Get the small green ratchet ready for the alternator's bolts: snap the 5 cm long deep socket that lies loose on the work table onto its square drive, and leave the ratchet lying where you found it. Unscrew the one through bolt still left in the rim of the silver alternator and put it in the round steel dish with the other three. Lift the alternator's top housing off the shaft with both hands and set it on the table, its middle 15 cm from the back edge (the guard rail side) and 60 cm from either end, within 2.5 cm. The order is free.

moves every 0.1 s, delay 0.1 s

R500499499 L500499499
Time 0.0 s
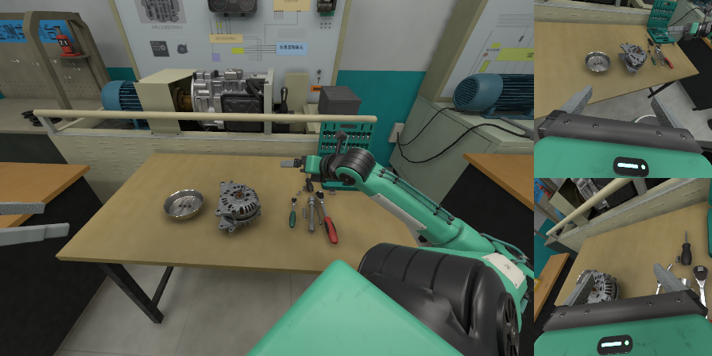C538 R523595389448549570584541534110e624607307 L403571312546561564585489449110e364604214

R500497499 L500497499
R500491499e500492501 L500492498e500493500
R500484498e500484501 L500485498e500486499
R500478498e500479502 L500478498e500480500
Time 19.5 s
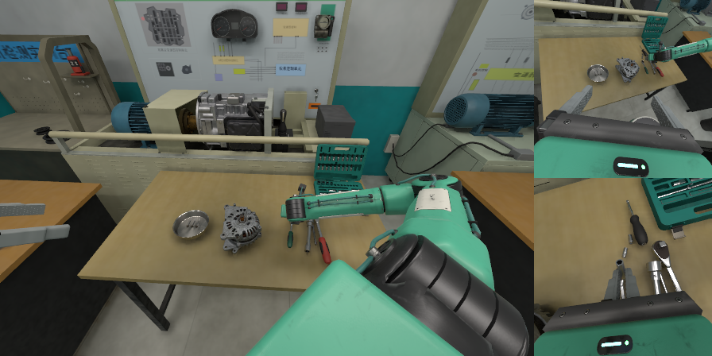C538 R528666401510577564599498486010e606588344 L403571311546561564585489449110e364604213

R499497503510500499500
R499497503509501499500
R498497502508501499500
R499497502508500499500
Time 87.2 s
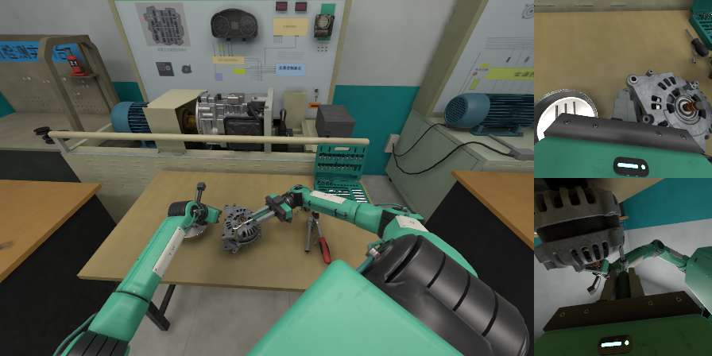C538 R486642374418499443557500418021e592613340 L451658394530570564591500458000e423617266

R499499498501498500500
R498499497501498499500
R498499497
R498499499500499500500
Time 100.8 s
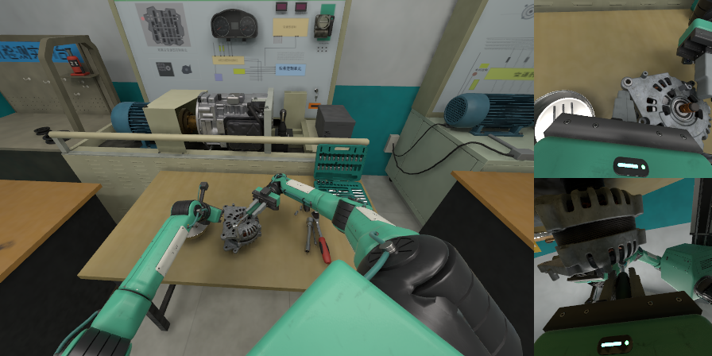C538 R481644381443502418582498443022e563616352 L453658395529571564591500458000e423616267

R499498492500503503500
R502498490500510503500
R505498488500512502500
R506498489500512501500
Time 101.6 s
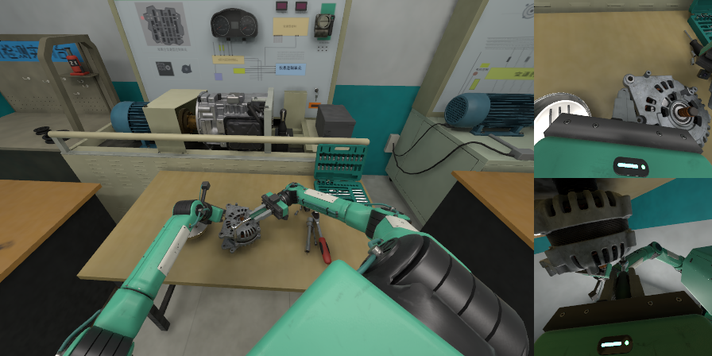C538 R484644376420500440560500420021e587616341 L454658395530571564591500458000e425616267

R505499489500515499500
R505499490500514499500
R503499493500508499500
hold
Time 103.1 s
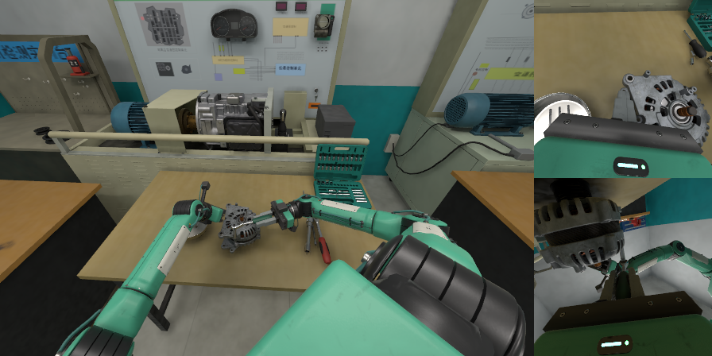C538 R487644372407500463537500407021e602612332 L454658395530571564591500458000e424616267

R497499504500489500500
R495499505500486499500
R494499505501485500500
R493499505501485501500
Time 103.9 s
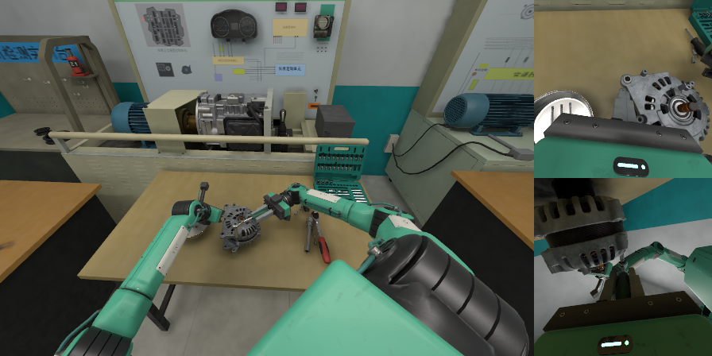C538 R485644377420501439560498420021e587615343 L453658395530571564591500458000e424616267

hold
R493498499501492502500
R491498501501487502500 L504498501
R490498502500486502500
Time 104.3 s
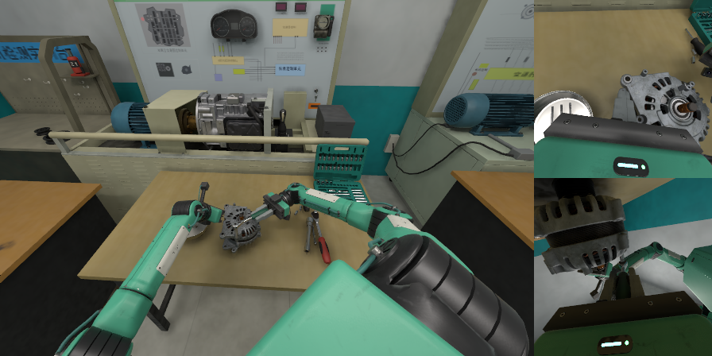C538 R485644377422501437563499422021e585616344 L453658395529571564591500458000e423616267

R490498501500486502500
R491498501501486502500
R491498500501487501500
R493498499500492501500
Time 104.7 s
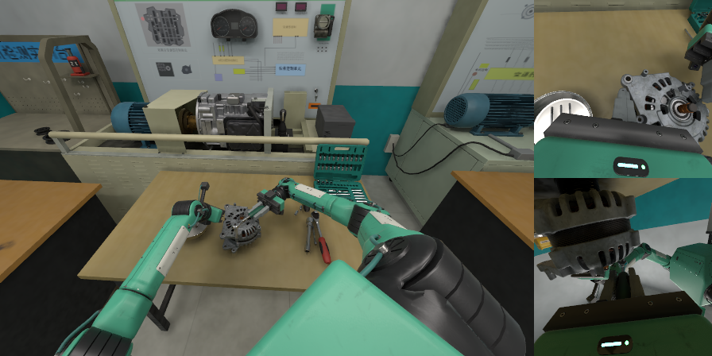C538 R483644379434500425575499434021e572617349 L454658395530571564591500458000e424616267

R496498497
hold
hold
hold
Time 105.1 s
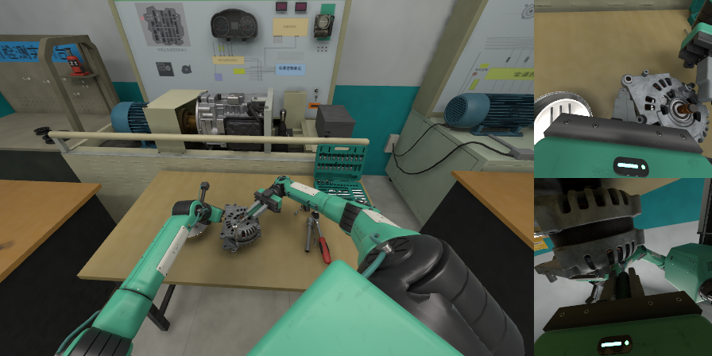C538 R482644380438500422578499438021e568617350 L454658395530571564591500458000e424616267

R501498493500505501500
R504499490501512501500
R507499488501516501500
R508499488500517500500 L501498499
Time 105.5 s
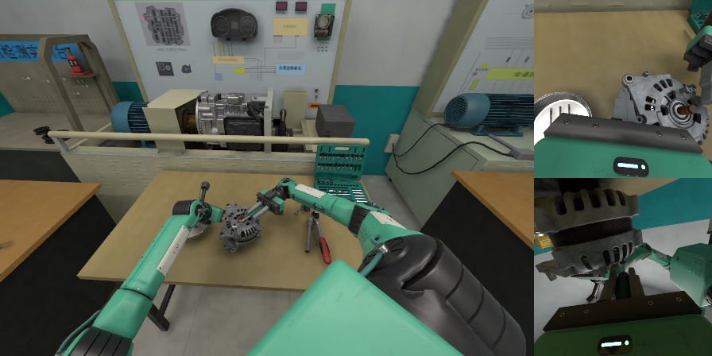C538 R483644378430500429571500430021e577617346 L454658395530571564591500458000e425616267

R507498487500517499500
R506498487500516499500
R506498487500516500500
R505499487500517500500
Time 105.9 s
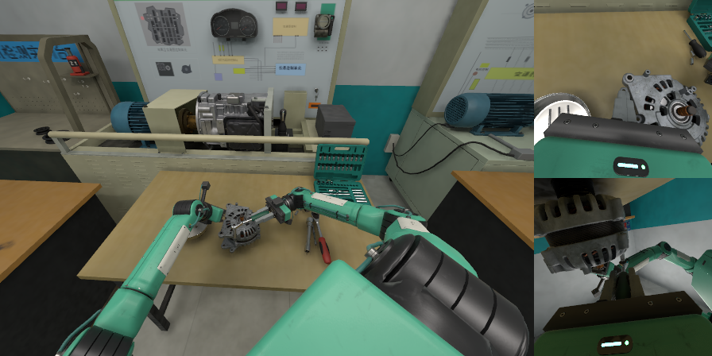C538 R485644374413500450550500413021e595614338 L455658395530571564591500458000e424616267

R504499487500517499500e528495477
R503499487500517500500
R502499487501517500500
R501499487501517500500
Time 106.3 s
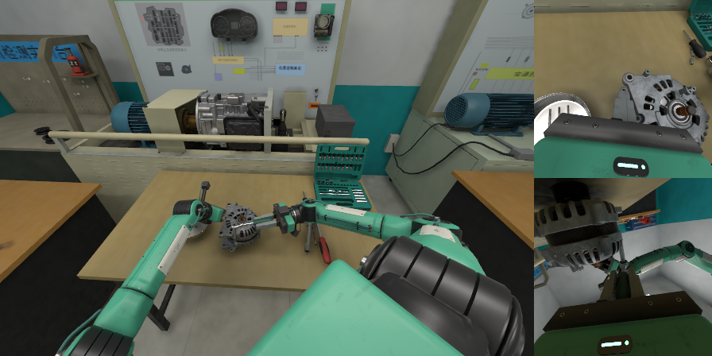C538 R487644369403499476524500403021e608611327 L454658395530571564591500458000e424616267

R500499486500518500500
R500499488500517500500
R501499492500510499500
hold
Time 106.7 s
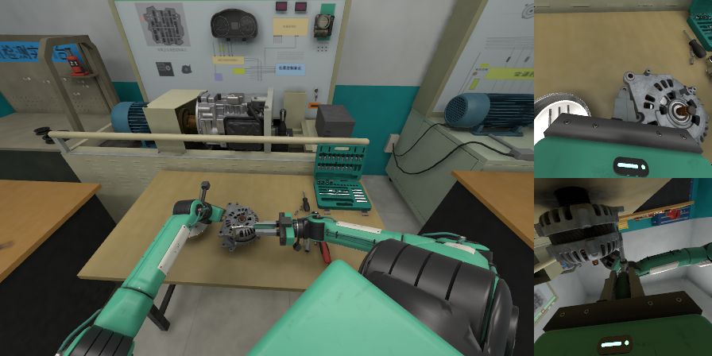C538 R488644365400499503497500400021e616614313 L454658395530571564591500458000e424616267

R500499499
hold
hold
R500499502500493500500
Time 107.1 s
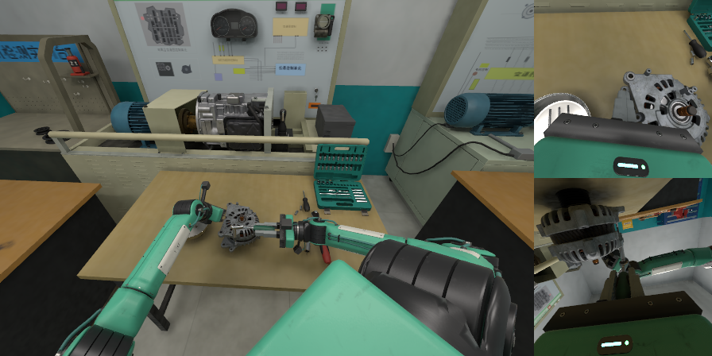C538 R488644364400500505495500400021e616614312 L454658395530571564591500458000e425616267

R500499507500487500500
R499499509500484500500
R497499509501483500500
R495499510501483500500
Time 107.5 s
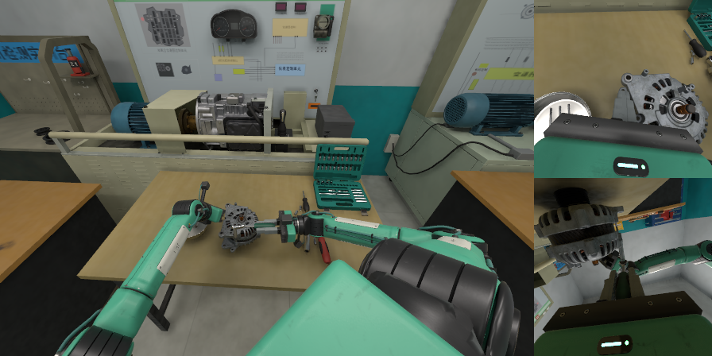C538 R488644368401499488512499401021e612610324 L454658395530571564591500458000e424616268

R495499510501483500500
R495499509501484500500
R495499507501485500500
R496498503501491500500
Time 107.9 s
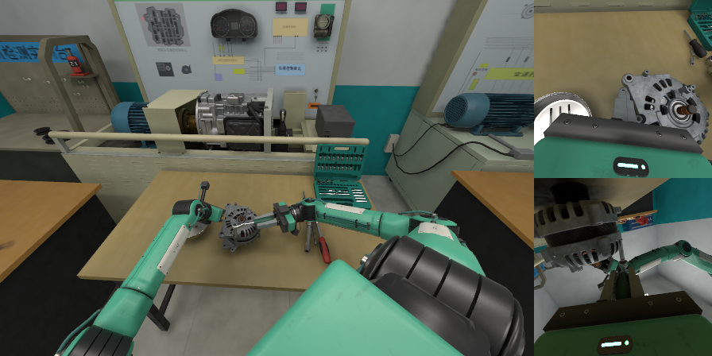C538 R487644371406500467533499406021e605610332 L454658395530571564591500458000e424616267

hold
R499499498501499500500
hold
hold
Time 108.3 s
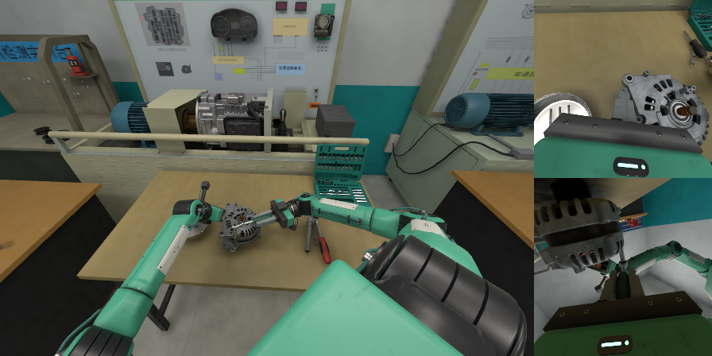C538 R487644372408500460540500408021e601611334 L454658395530571564591500458000e424616267

R497499502500493500500
R495498505500486500500
R493498506500484500500
R493499506500484500500
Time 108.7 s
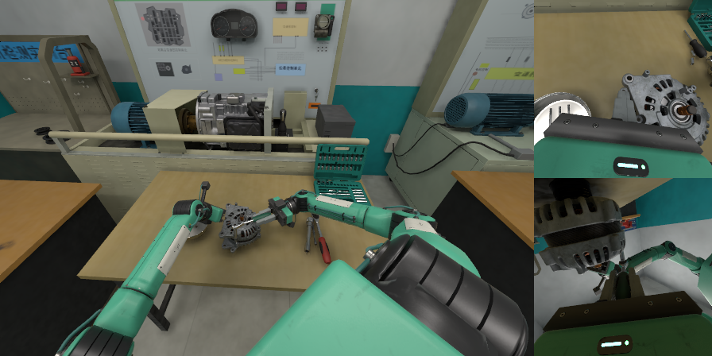C538 R486644374413500451549500413021e596613338 L454658395530571564591500458000e424616267

R493499505500484500500 L500498498
R493499504500485500500
R493499504500485500500
R493498503500485500500
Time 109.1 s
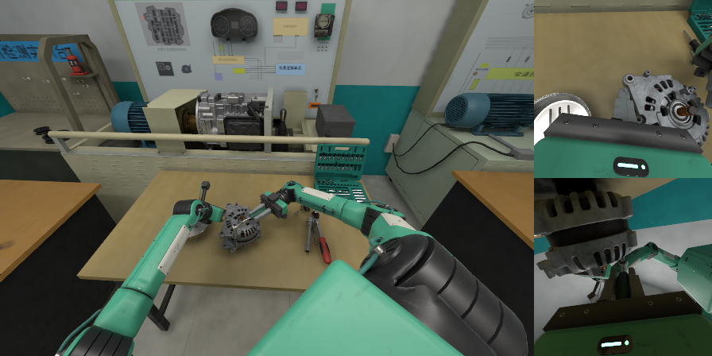C538 R483644377427500432568500427021e580616345 L455658395530571564591500458000e425616267

R495498501500490500500
hold
hold
hold
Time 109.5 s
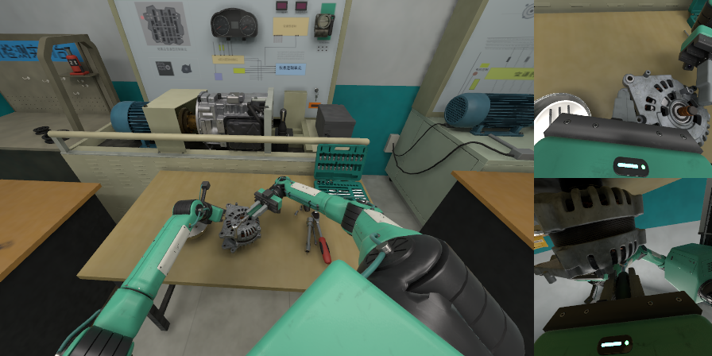C538 R482644379437500422578500437021e570616349 L455658395530571564591500458000e425616267

R500498497
hold
R500498496500501500500
R503499493500507500500 L496498496
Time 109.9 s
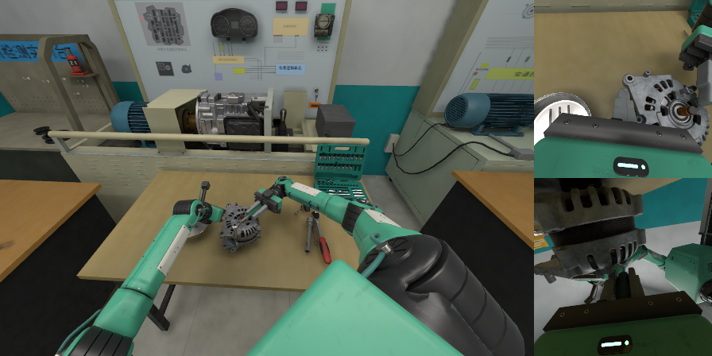C538 R482644379436500423577500436021e571616349 L455658395530571564591500458000e425616267

R506499490500514500500 L492497493
R508499488500517500500 L488495488
R508499488500517499500 L486492483
R506499488500517499500 L488485472502501499500
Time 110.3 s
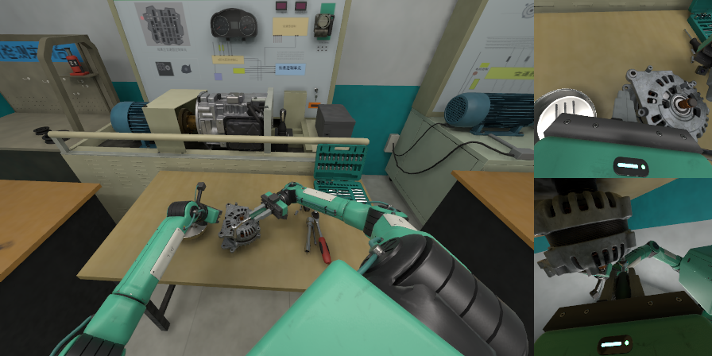C538 R484644376421500439561501421021e584615344 L450656392530571564591500458000e421617265

R506499488500517499500 L493479461503502499500
R505499487500517499500 L497481455503501498500
R505499487501517500500e530494477 L501487454503501498500
R504499487501517500500 L504494453504501498500
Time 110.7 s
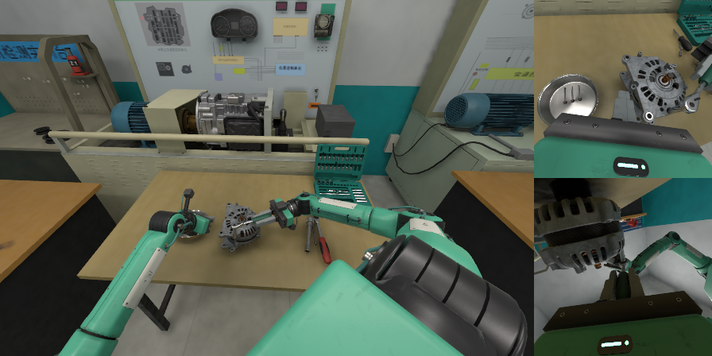C538 R487644371406500466534500406021e604610332 L448649373532567567590500456000e408629247

R503499487500517500500 L506499453504500498500
R501499487500518500500 L509502457504500498500
R501499487500518500500 L513505464504500498500
R500499487500517500500 L519510477503500498500
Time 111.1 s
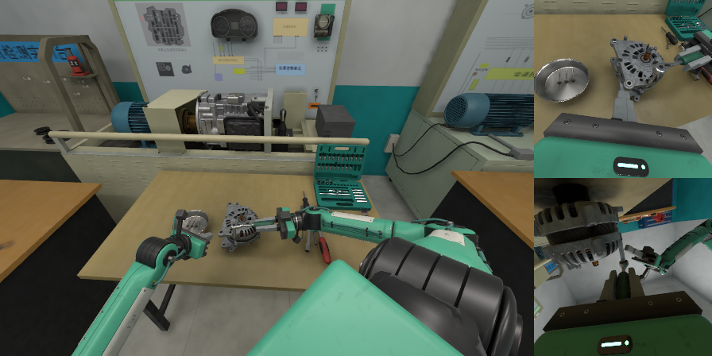C538 R488644367400500493507500400021e614610320 L452649355534562571590500457000e404638230

R499499488500517500500 L523514488502500498500
R499499488500518500500 L527517495502500498500
R498500488500518500500 L528518499502499499500
R497500488500518500500 L524515500502499499500
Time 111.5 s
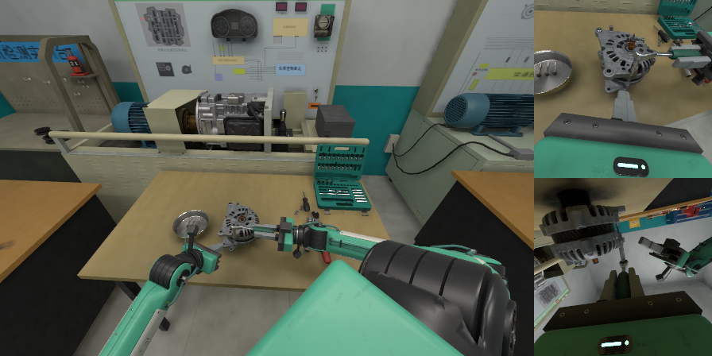C538 R487644362402500521479500402021e617618303 L463657353535559573590499457000e412644227

R497499488500518500500 L518511499
R496499488500518500500 L509506499501500500500
R496499491500515500500
R499499499501502500500
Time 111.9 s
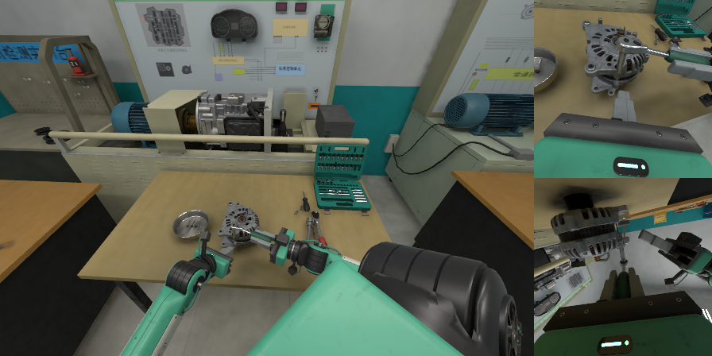C538 R486644358410500543457499410021e614628286 L468660353535557574590500457000e416646227

R503499507501488500500
R505499511500481500500
R504499511500481500500
R503499511500481499500
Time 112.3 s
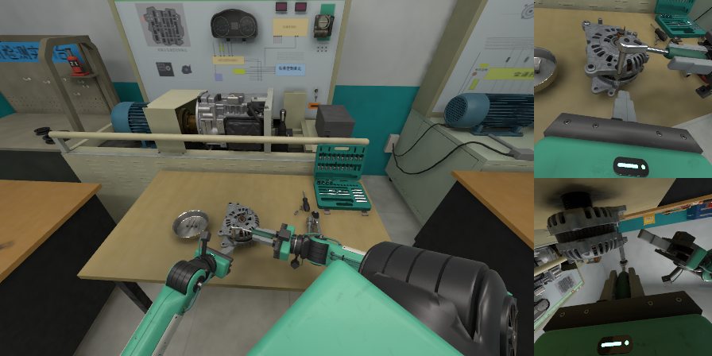C538 R487644361403499523477500403021e617620300 L468660353535557574590500457000e416646226

R502498510500481499500e498474547
R501498511500481499500
R501499511500481499500 L500499499
R500499511500481500500
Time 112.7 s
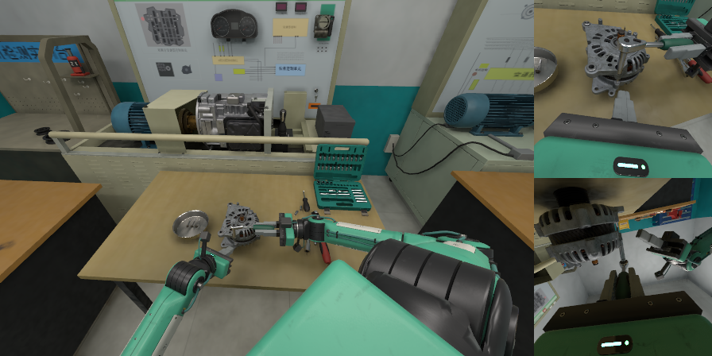C538 R488644366400500497503500400021e616612316 L468660352535557574590500457000e416646226

R499499511500482500500
R498498510500482499500
R497498510500481499500
R496498509500481499500
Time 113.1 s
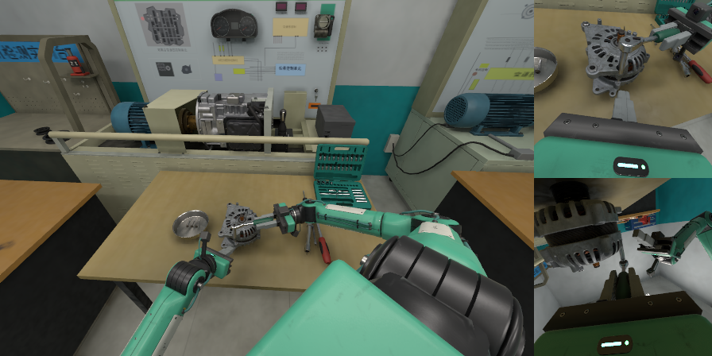C538 R487644371405500468532500405021e607609330 L468660352535557574591500457000e416646226

R494499509500482500500
R493499508500482500500
R493499508500481500500
R492498507500481500500
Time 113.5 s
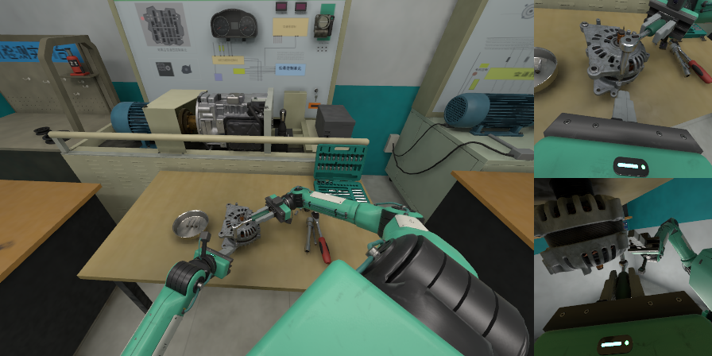C538 R485644376418500442558499418021e592613341 L468660352535557574591500457000e416646226

R492498505500484500500
R497499498500498501500
R503499491500513501500
R508499487501519500500
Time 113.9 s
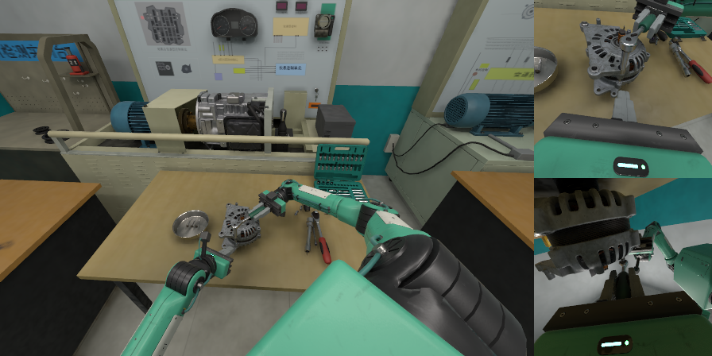C538 R484644377426500433567500426021e580615346 L468660352535557574590500457000e417646225

R508499486501519500500
R506499487500519500500 L499499499
R505499487500518500500
R504499487500518500500
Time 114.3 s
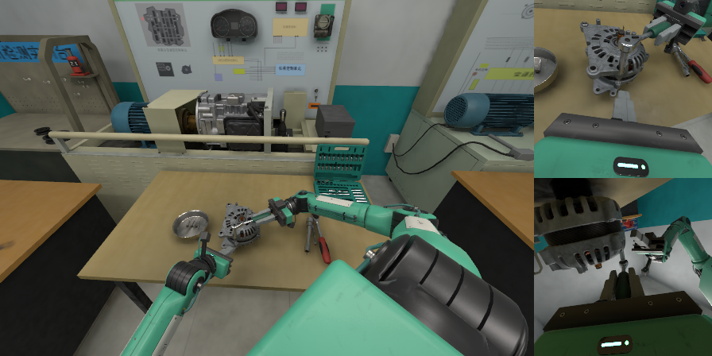C538 R487644372408500461539500408021e602610335 L468660352535557574590500457000e416646226

R503499487500519500500e527496475
R502499486500519500500e524500472
R502499486500518500500e521503470
R501499486500519500500
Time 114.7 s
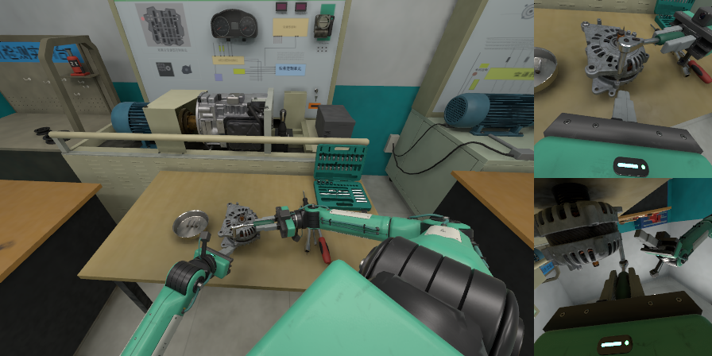C538 R488644368401500486514500401021e611609327 L468660352535557574590500457000e416646226

R499499487500519500500
R498499487500518500500
R498499487501518500500
R497499487501519500500
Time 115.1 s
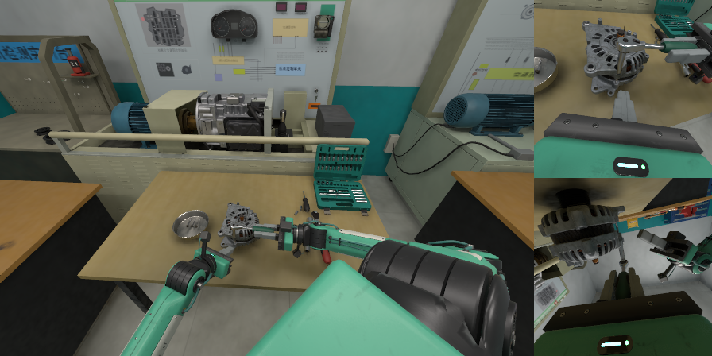C538 R487644362402500519481500402021e617617305 L468660353535557574590500457000e416646226

R497499487500519500500
R496499488500519500500
R496499490500516500500
R500499498500502500500
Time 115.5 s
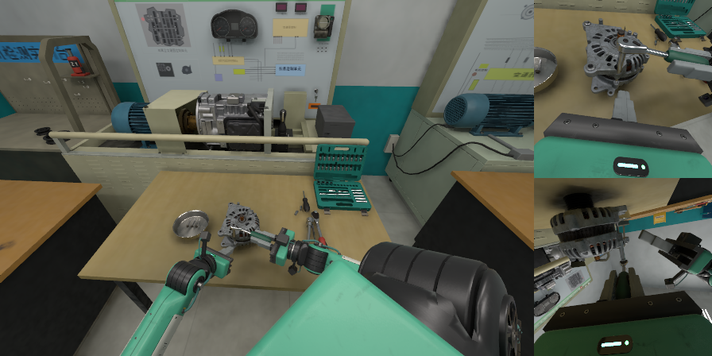C538 R486644357411501545455500411021e612631282 L468660353535557574590500457000e416646227

R503500507501488500500
R504500511500481500500
R504499511500481500500
R503499511500481499500
